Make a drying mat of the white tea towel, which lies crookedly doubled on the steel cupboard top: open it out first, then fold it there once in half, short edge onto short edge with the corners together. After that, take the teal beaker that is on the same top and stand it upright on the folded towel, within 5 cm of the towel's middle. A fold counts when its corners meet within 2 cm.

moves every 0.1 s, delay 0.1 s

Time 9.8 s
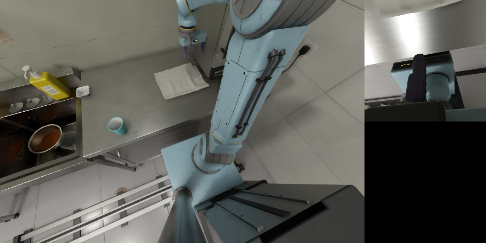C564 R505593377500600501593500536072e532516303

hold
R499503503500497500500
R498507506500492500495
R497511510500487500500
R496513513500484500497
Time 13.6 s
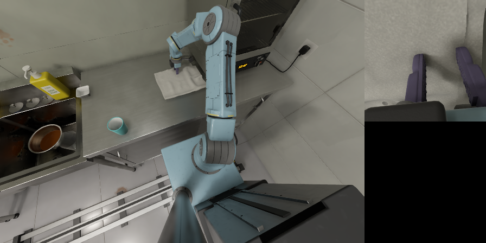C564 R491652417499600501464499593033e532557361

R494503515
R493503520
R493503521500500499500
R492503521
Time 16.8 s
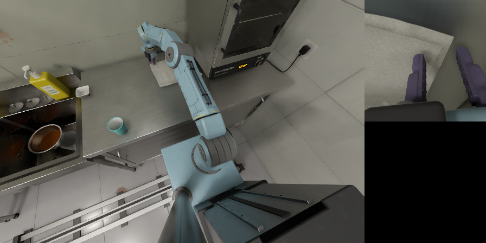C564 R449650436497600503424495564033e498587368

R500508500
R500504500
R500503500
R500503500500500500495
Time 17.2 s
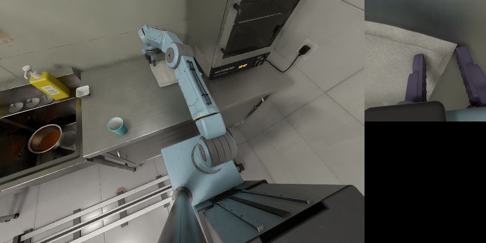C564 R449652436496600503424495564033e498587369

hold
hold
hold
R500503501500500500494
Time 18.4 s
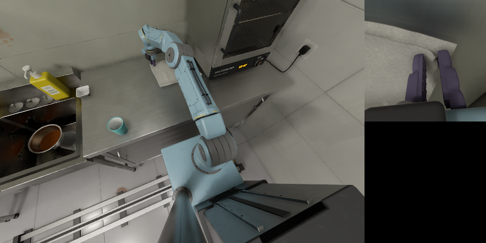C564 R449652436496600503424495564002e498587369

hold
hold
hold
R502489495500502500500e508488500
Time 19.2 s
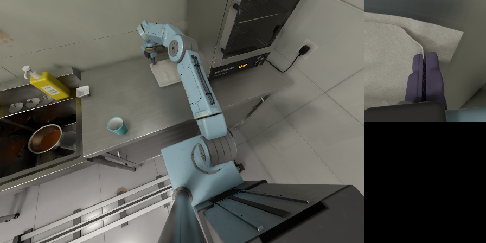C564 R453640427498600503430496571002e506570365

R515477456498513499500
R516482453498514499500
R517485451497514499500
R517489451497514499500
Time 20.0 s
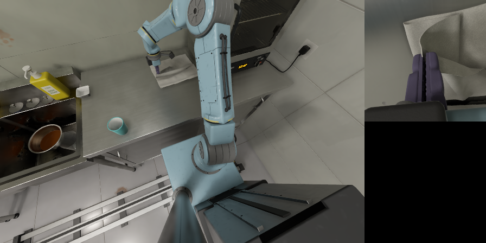C564 R466630388500600497463503593002e520536341

R517500449497515498500
R517504451497514498500
R516506451498514499500
R517509451498515499500
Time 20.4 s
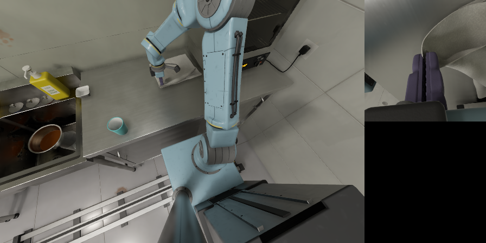C564 R473630366501600494484506599002e524527328

R516512452497514499500
R516517453498510499500
R515519456499505499500
R513524461
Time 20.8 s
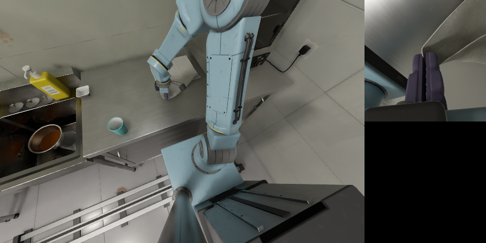C564 R481637345501600491501509600002e523523320

R510527469
R507527479
R504523488500500500510
R502514494
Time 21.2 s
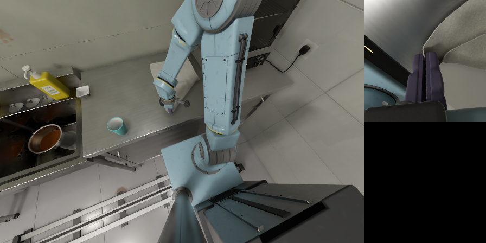C564 R485648333501600490502510600003e518525323

R501505495500500500510
R500500494
R499499492
R499499489
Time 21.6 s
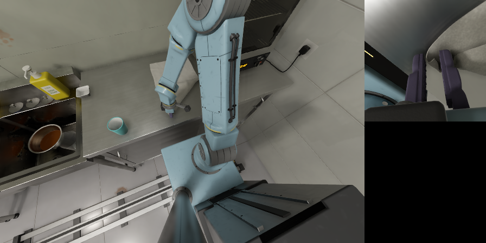C564 R485650331501600490502510600016e516525323

R500498486500500500506
R500490491
R501481497500500500507
R505478502
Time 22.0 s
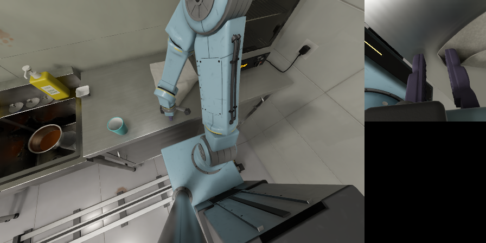C564 R485647326501600491502509600024e519522317

R508479505500500500505
R509483507
R509487506
R506494503
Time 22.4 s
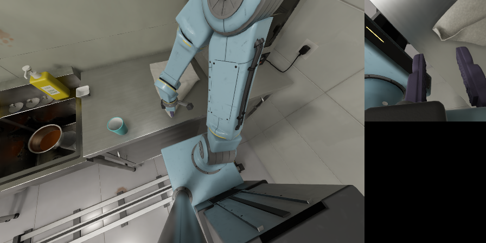C564 R489638329501600491502509600034e525518310

R502498501
hold
hold
R500501514501496501500
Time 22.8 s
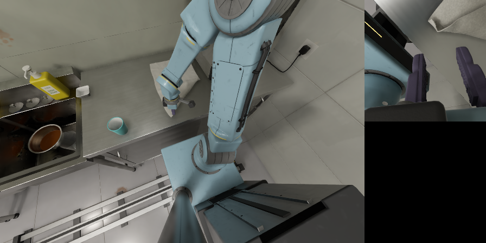C564 R489637329501600491502509600034e526518309

R500501529501491501500
R499502540502487501500
R498502545503485501500
R498503548503484501500
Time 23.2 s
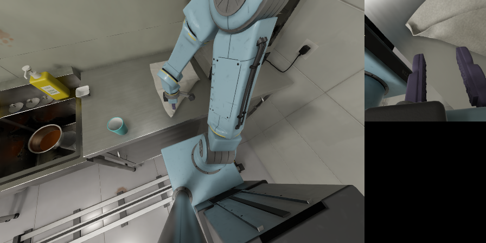C564 R489638343501600494487507599034e527522319

R498503550503484502500
R498504551503484502500
R499505549503483501500
R499506549503483501500
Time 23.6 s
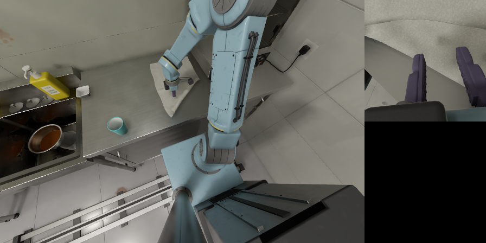C564 R488640365500600498463502593034e530529332

R498506549503483502500
R498506549503484502500
R498506546503485502500
R499505538503487501500e508520523
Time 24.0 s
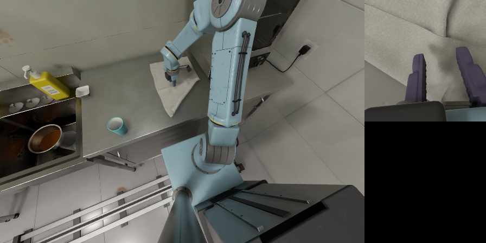C564 R487642386498600502441498581034e533538344

R499504528502491501500e506515517
R499502516501495501500
R500501505
R500500500
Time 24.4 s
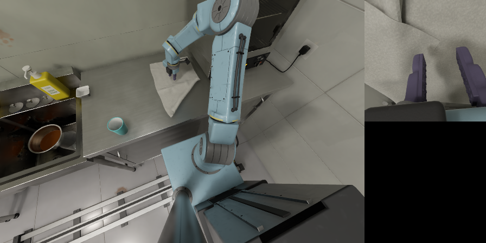C564 R487644396496600503432495573034e535542349

R500500500
R500502500
R501509500
R502517500
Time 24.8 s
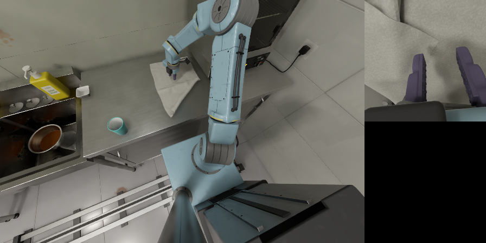C564 R487644396496600504432495573034e535543350

R502518500
R501513500
R500509500
R500508500
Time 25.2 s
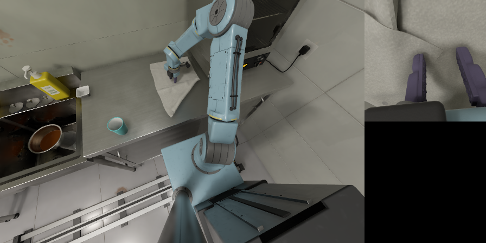C564 R488652396496600503432495573034e534546353

hold
R500503500500500499494
hold
R500503500500500500500
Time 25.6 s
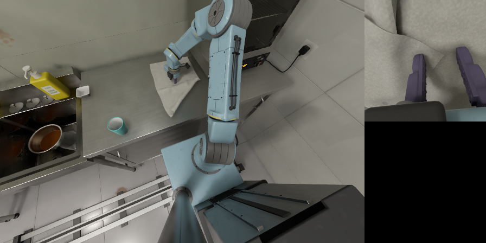C564 R487652396497600504432496573029e533546353

hold
R500503500500500500495
hold
R500503500500500500494
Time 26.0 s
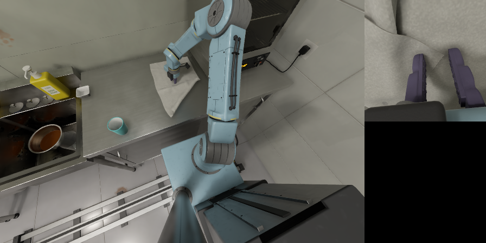C564 R487652396497600504432496573023e533546353

hold
R500503500500500501484
hold
hold
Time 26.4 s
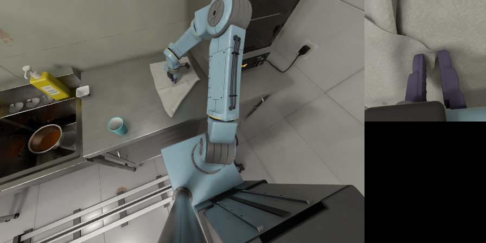C564 R488652396497600504432495573004e533546353

hold
hold
hold
R503492493499500499500
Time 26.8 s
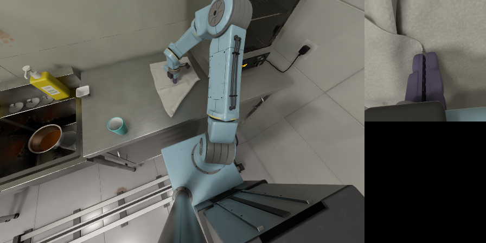C564 R488652396497600504432495573001e533546353

R506482485499499499500
R514476477499498499500
R524478472499497499500
R530482470498496498500
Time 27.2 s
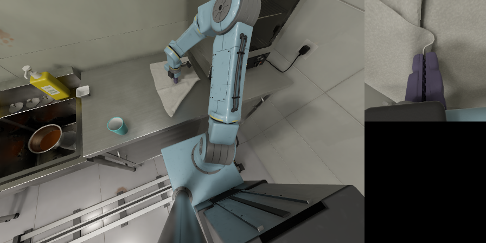C564 R492644389498600502430497572001e538537343

R534485468498496498500
R536490470498497498500
R538493471497496498500
R539496472497496498500
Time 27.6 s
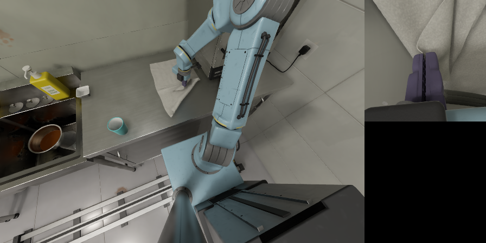C564 R507639376501600500426501568001e545528331

R540499472498496498500
R541502473498496498500
R541505475497496498500
R542509477497496498500
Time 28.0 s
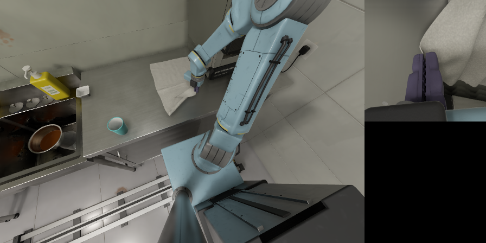C564 R525639364504600497422505563001e552524321

R540512480499497498500
R536516485
R531519489
R522519495499500500500
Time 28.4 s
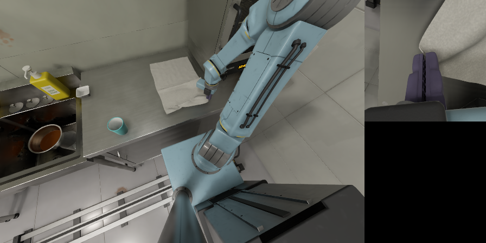C564 R542645356506600496420507560001e558525319

R513516500499500500511e512510513
R507510501e508507508
R505503498500500500510e503502501
R505499496e501498496
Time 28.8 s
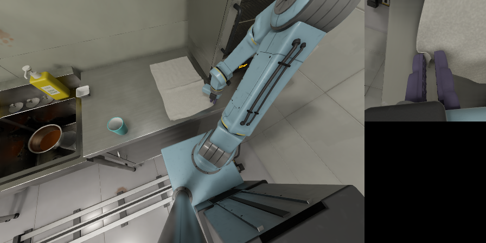C564 R548651356506600495420508560015e561527322

R507499495e502498495
R510500493e503498494
R510498492500500500506e503497491
R507490494e501493485
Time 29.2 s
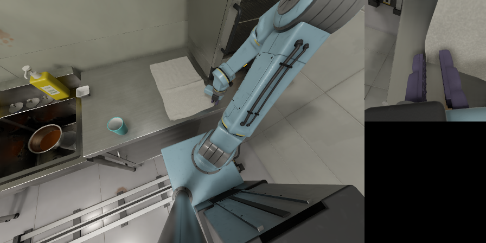C564 R552650353506600495420508560022e562526320

R502481499500500499508e498490480
R500477506e497491481
R501478511500500500506e497493485
R501483512
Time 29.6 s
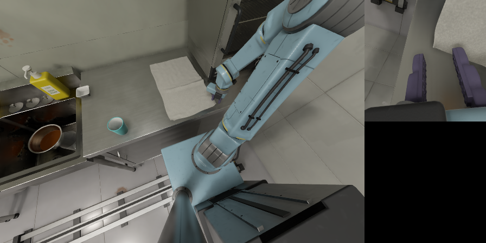C564 R553642354507600495420508560032e561523312

R501488511
R501494507
hold
hold
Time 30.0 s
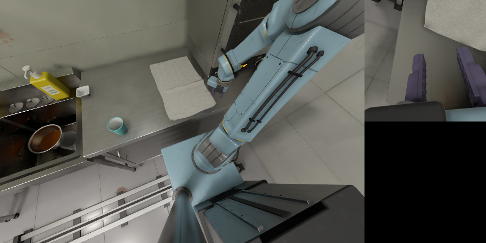C564 R553638357506600495420508560034e561522311

R485501503500502500500
R469501506501504500500
R458501508501505500500
R452501509501506501500
